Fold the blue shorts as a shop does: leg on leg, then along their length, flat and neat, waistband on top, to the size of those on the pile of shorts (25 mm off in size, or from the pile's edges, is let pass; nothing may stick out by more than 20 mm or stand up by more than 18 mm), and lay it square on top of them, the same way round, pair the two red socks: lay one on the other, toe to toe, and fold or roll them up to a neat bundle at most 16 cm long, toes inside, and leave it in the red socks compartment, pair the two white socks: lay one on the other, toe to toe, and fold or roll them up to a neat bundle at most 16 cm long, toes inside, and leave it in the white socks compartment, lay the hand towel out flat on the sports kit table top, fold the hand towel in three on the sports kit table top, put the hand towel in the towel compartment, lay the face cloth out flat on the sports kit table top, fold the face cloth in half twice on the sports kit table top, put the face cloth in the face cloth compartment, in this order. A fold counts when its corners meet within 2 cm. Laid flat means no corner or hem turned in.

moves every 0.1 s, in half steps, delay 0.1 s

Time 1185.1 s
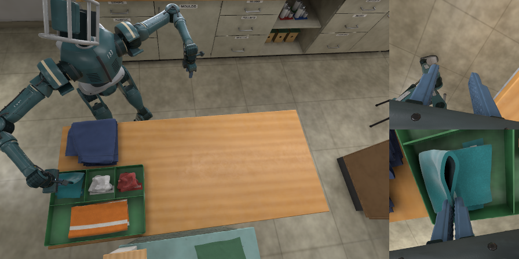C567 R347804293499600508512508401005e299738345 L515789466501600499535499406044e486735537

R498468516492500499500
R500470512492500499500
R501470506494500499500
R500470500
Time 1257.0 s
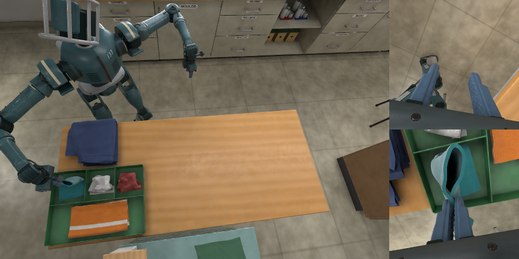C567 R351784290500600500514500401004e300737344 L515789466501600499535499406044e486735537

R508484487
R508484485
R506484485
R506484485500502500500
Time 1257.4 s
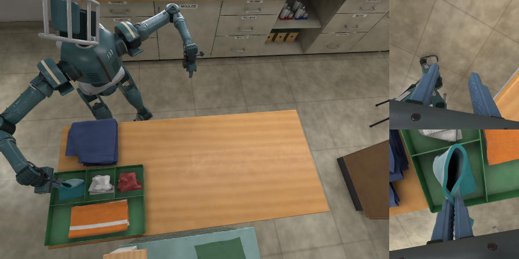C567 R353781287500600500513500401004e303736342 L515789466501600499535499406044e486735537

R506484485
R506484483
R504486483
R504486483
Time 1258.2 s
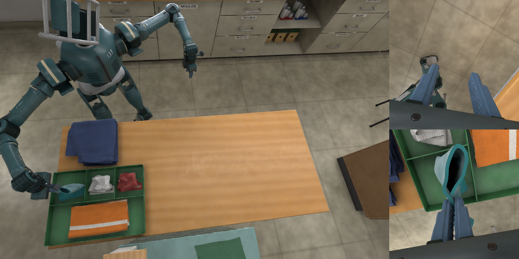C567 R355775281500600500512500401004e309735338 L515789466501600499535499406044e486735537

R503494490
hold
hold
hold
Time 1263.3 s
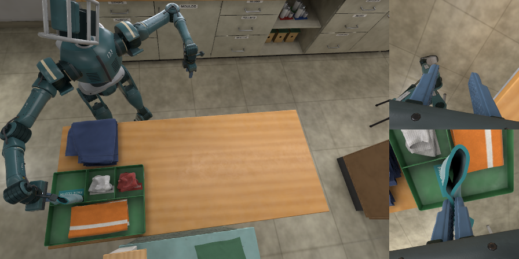C567 R362760270500600500512500401004e328728332 L515789466501600499535499406044e486735537

R500498500
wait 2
R499506506500502500500
R498514514
R497524523500502500500
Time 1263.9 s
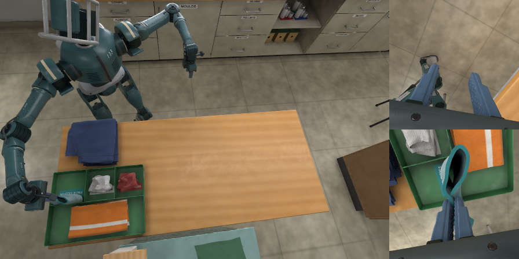C567 R362760270500600500512500401004e327728332 L515789466501600499535499406044e486735537

R496530525
R492532525500502500500
R488530528
R486530528
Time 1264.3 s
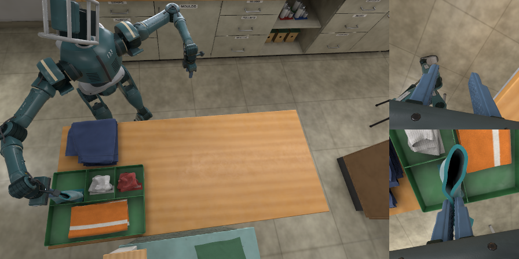C567 R361766275499600500511500401004e320732334 L515789466501600499535499406044e486735537

R488530528502498500500
R490532526
R488532528500498500500
R488532530500498500500
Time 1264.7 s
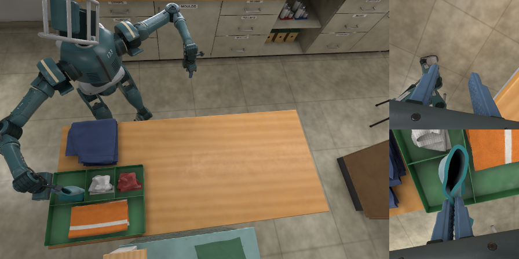C567 R358772281499600500511500401004e312735337 L515789466501600499535499406044e486735537

R490528528
R490530528
R490532528500498500500
R488530528
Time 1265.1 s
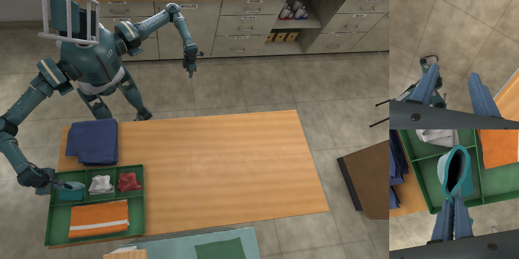C567 R356779287499600500512500401004e305736340 L515789466501600499535499406044e486735537

R488530528
R488530528
R490530528
R490526526
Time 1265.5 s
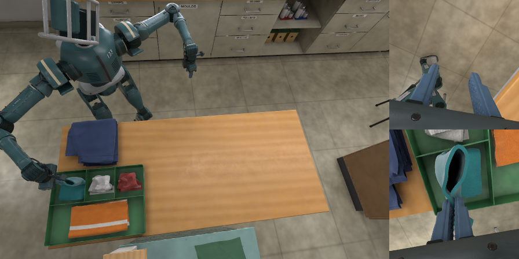C567 R353785293499600499513500401004e300737344 L515789466501600499535499406044e486735537

R493520523
R494514517
R496510513502498500500
R497508507
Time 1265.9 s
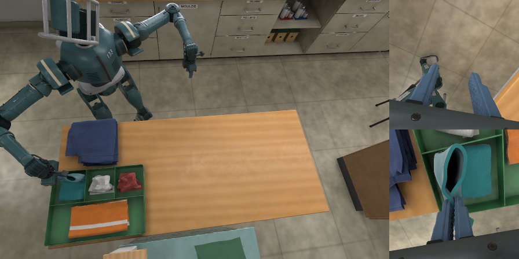C567 R352790298499600500513500401004e296736347 L515789466501600499535499406044e486735537

R500504502500500500500
R500500500
hold
hold
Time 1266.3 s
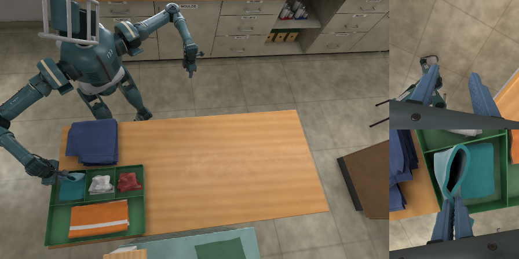C567 R351791299499600500514500401004e295736347 L515789466501600499535499406044e486735537

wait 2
R498508500
R496516499
R492524497502502500500
R489526496
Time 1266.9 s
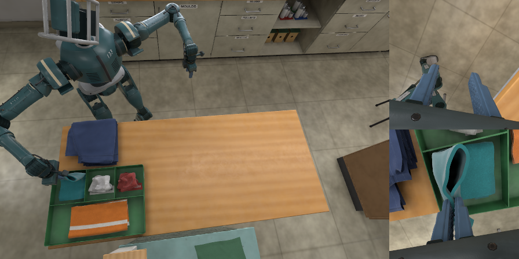C567 R351793299499600500513500401004e295736347 L515789466501600499535499406044e486735537

R491526491502502500500
R492524489502502502500
R494522487504502501500
R494520487504500501500
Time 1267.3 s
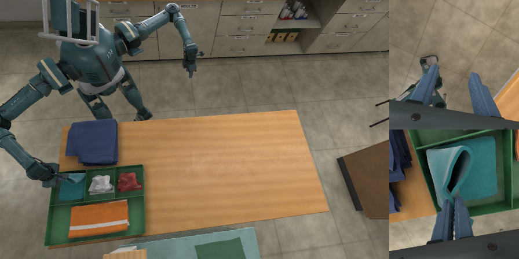C567 R349799297499600502512502401004e296737347 L515789466501600499535499406044e486735537

R496520484504500499500
R499520482504500501500
R500516484504500501500
R500512488
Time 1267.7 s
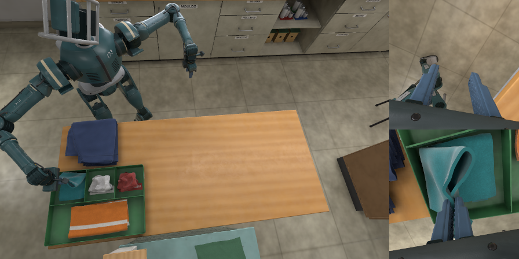C567 R348803293499600506512506401004e298739345 L515789466501600499535499406044e486735537

R499506494502500500500
R500502498
hold
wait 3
R499502494504500499500
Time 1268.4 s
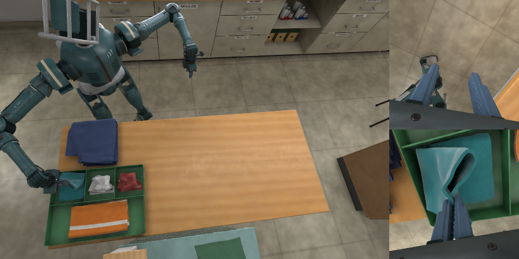C567 R348804292499600507512507401004e300740344 L515789466501600499535499406044e486735537

R498506486506500499500
R499510480508500499500
R499514478508502501500
R501516478508502501500
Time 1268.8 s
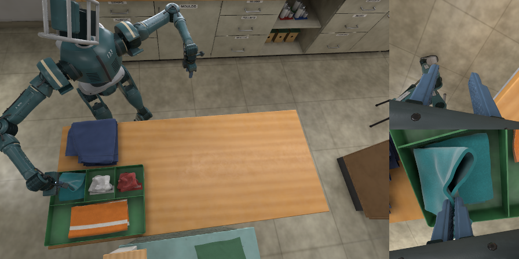C567 R348805289499599510512510401004e303741342 L515789466501600499535499406044e486735537

R499518478508500501500
R499518480508500499500e530502483
R501520482508500499500e534506483
R501518482508500499500
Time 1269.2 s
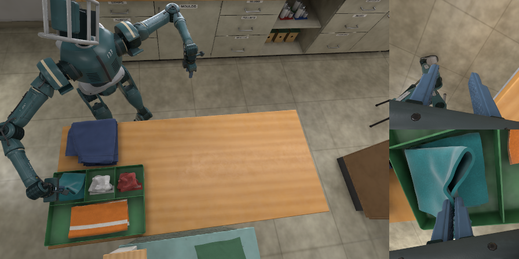C567 R348809285499599517512516402004e309743339 L515789466501600499535499406044e486735537

R502520484508500499500
R502522484508502499500
R502522486508502497500
R502524488508500497500
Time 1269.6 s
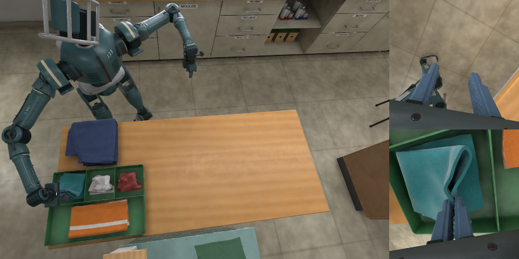C567 R348813281501598522511522403004e317746336 L515789466501600499535499406044e486735537

R500522488506500499500
R501522490504500499500
R501520492504500499500
R503516493504500499500
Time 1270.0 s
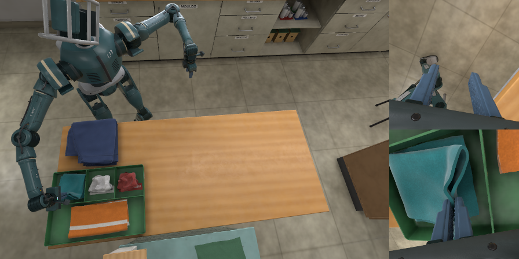C567 R348818279503596526512526404004e325749334 L515789466501600499535499406044e486735537

R503510493
R501506496502500500500
hold
hold
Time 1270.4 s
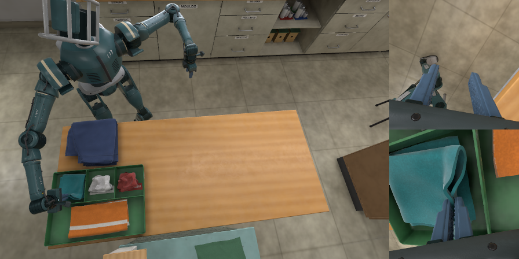C567 R349820277503596528512528405004e332751333 L515789466501600499535499406044e486735537

hold
hold
R498504500502500500500
R498508500504502499500
R500510500506502499500
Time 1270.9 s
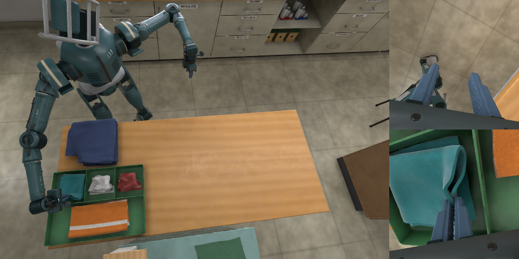C567 R349821277503596529512528405004e333751333 L515789466501600499535499406044e486735537

R502510498
R502508500504500499500e563506501
R501506504e555506500
R501502504
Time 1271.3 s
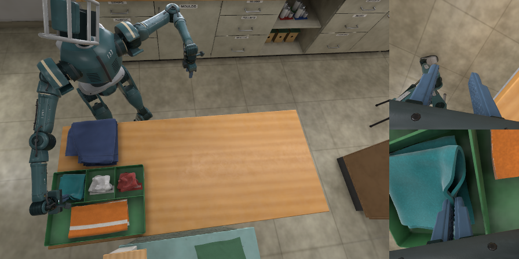C567 R349823277504595532511531406004e343752332 L515789466501600499535499406044e486735537

R499502504502500502500
hold
hold
hold
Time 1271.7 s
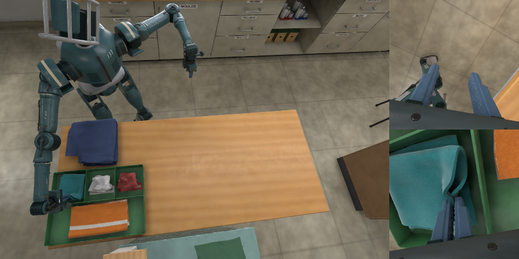C567 R349823278504595532511532406004e347753332 L515789466501600499535499406044e486735537

hold
hold
R500502498500500500500e480498501
R501504496496498501500e449500499
R500506498494498501500e436498501
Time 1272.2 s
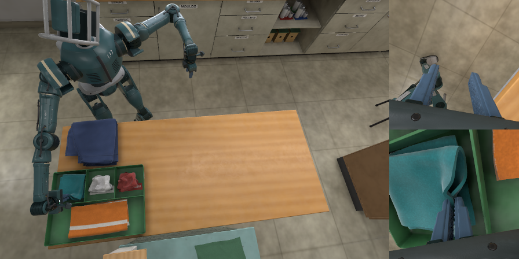C567 R349824277503595532511531406004e346753332 L515789466501600499535499406044e486736537

R502504498494500501500
R502506498494500501500
R502506498492498501500
hold
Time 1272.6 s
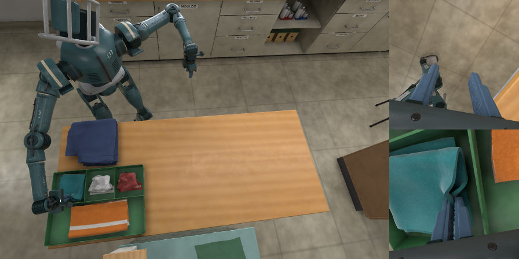C567 R349825277503596527512527404004e336753333 L515789466501600499535499406044e486735537

hold
hold
R502502500498500500526
R502500498496500501500
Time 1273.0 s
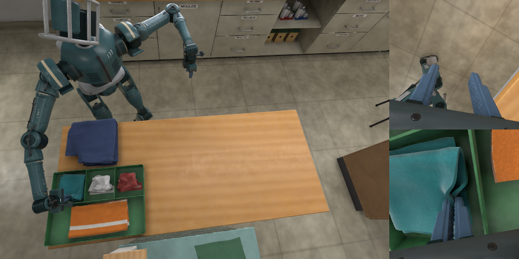C567 R349825277502597526512525404006e332752333 L515789466501600499535499406044e486735537

R500498498492500501500
R500496498490500501500
R500494500488500502500
R500494500486500502500
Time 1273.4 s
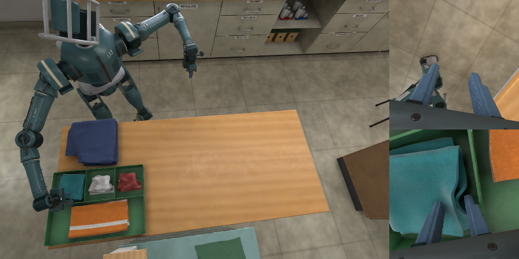C567 R349825276501598521512520403030e327751334 L515789466501600499535499406044e486735537

R500496500486500502500
R500498498486500502500
R502498498488500502500
R500496500490500501500
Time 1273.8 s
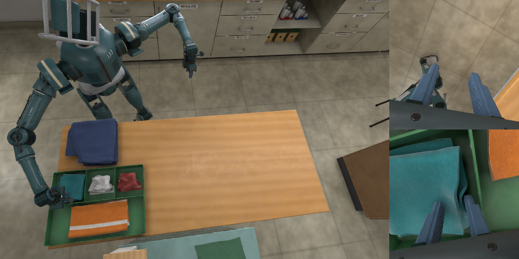C567 R349824276499600510512510401030e319749336 L515789466501600499535499406044e486735537

R502498500492500499500
R500498500
R500500500
hold
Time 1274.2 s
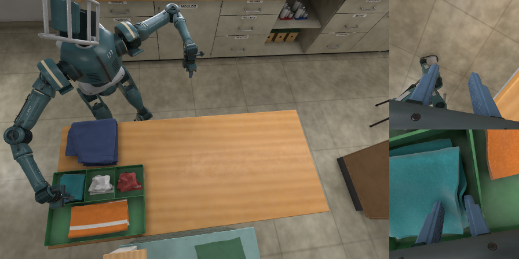C567 R349823276499600505512505401030e316748337 L515789466501600499535499406044e486735537

hold
R502490498
R502482498500498502500
R502474498
R500470498498500500500
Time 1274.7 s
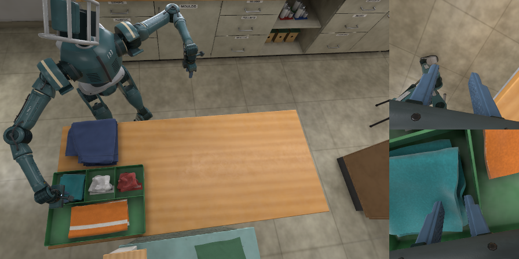C567 R350821276499600505512505401030e316748337 L515789466501600499535499406044e486735537

R496470501
R494474503498500500500
R487480506496498501500
R477484509
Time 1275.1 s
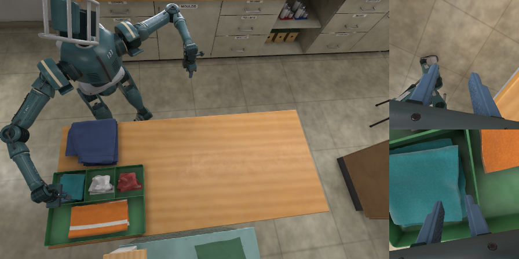C567 R349815276499600504512504401030e313745337 L515789466501600499535499406044e486735537

R470490515498500498500
R468494515498500498500
R468496515
R470496515
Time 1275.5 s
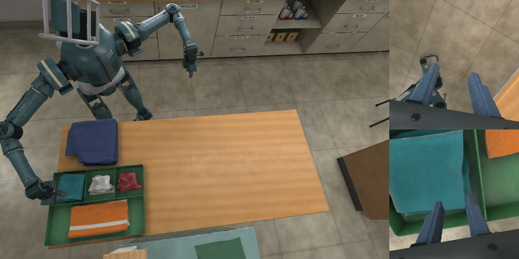C567 R343813278499600501513501401030e306743341 L515789466501600499535499406044e486735537

R470498517
R472498518
R478498517
R482500515
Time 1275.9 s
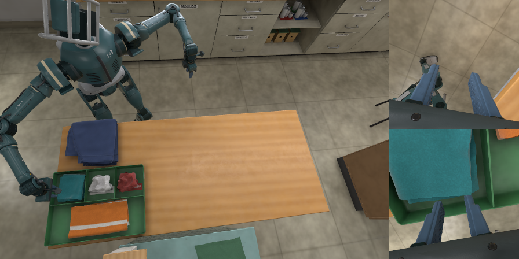C567 R337812282499600501513501401030e300741344 L515789466501600499535499406044e486735537

R484502512
R487502508
R493500505
hold
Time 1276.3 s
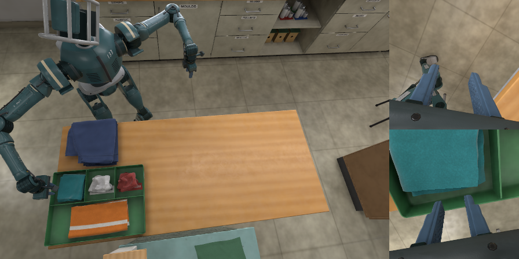C567 R334812284499600501513501401030e297740346 L515789466501600499535499406044e486735537

hold
hold
R509500495498502500497
R519498491
R527498488498500498500
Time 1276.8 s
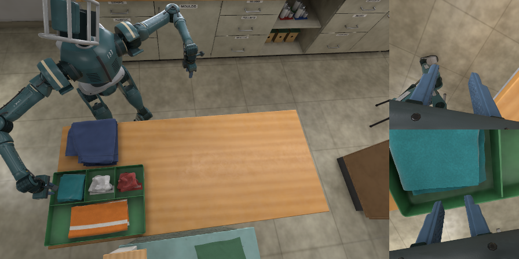C567 R333812285499600501513501401030e297740346 L515789466501600499535499406044e486735537

R528500486498500498500
R530500485496500499500
R528498486
R528498486496500501500
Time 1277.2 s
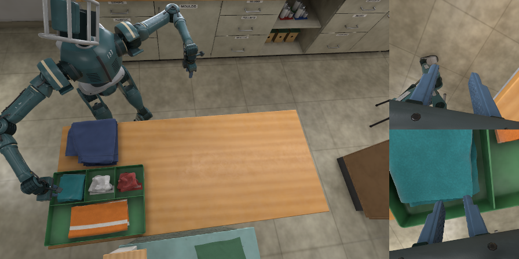C567 R340812282500600499512499401027e300741344 L515789466501600499535499406044e486735537

R528500486
R530502483496500499500
R530506482
R530512483496500499500
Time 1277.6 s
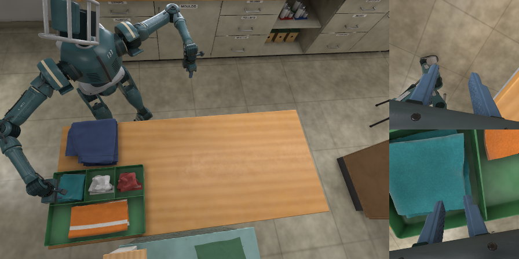C567 R346812278500600496512496401027e305743341 L515789466501600499535499406044e486735537

R526518484496500501500
R517524489496500501500
R509528493
R501530496
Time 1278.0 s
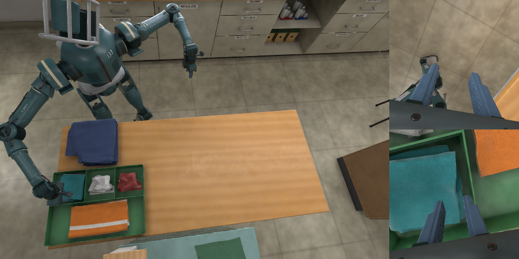C567 R351815275500600494512494401027e310745339 L515789466501600499535499406044e486735537

R500528498
R500522500
R500514500
R500508500
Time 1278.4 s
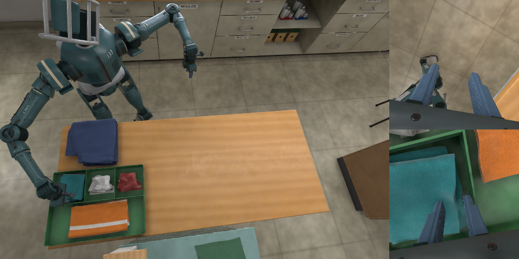C567 R351821275500600493512493401027e311747338 L515789466501600499535499406044e486735537

hold
hold
hold
R502502500
R502506500
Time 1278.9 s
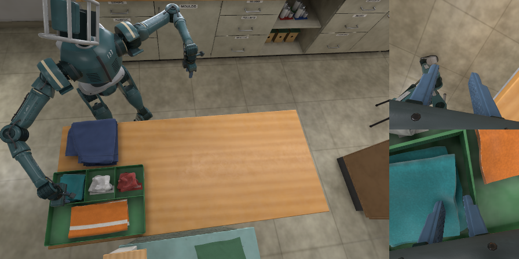C567 R351822275500600493512493401027e311748338 L515789466501600499535499406044e486735537

R502510500
R500512500
R500512500
R502512500
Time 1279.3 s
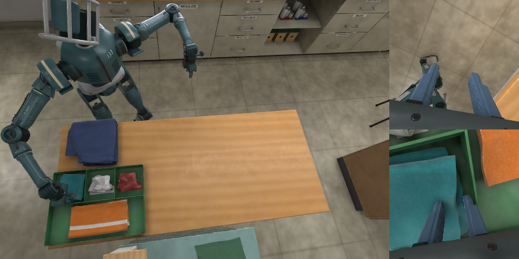C567 R352825275500600493512493401027e312749338 L515789466501600499535499406044e486735537

R502510500
R500506500
hold
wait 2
R500502500500500500507
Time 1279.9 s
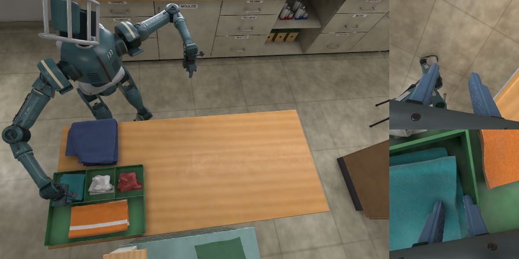C567 R352826275500600493512493401027e313749338 L515789466501600499535499406044e486735537

R500502502504500499500
R501502504508500499500
R499502504510500501500
R499504506514502500500
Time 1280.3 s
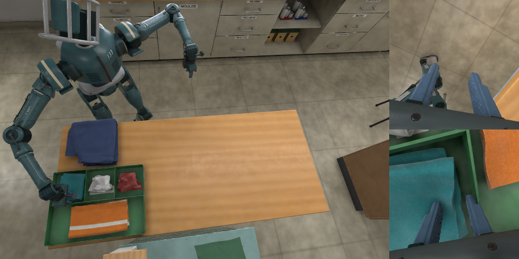C567 R352826275501600496512496401034e314750338 L515789466501600499535499406044e486735537

R499504506514500500500
R499504506514500500500
R499504506514500500500
R499504506514500498500
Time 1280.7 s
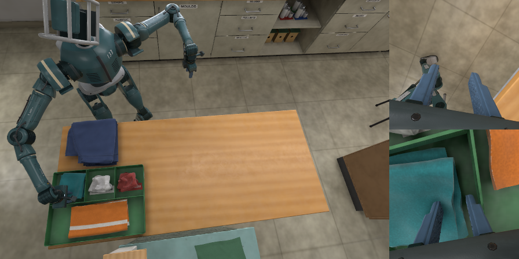C567 R352826276501600507512507401034e318751336 L515789466501600499535499406044e486735537

R499504506512500498500
R499502504508500499500
hold
R500502500
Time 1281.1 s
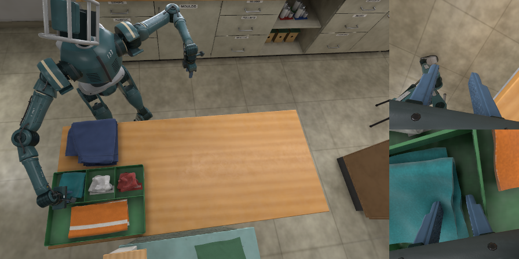C567 R351827277502599514512514402034e322752335 L515789466501600499535499406044e486735537

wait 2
R500504500502500502500
R500504500504500501500
R502504498504500501500
R502504498504500501500
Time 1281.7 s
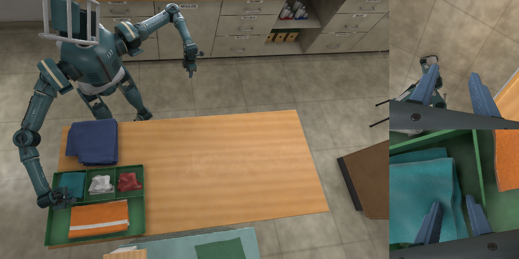C567 R351827277501599516512516402034e324752335 L515789466501600499535499406044e486735537

hold
hold
hold
R500502500498500500484
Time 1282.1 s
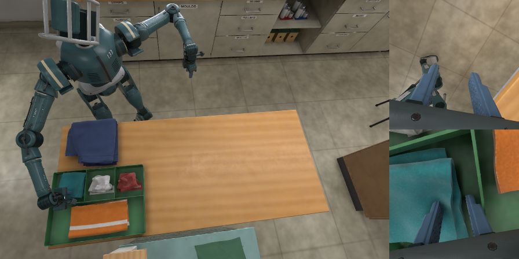C567 R352827277501598518512518402035e326753334 L515789466501600499535499406044e486735537

hold
hold
hold
hold
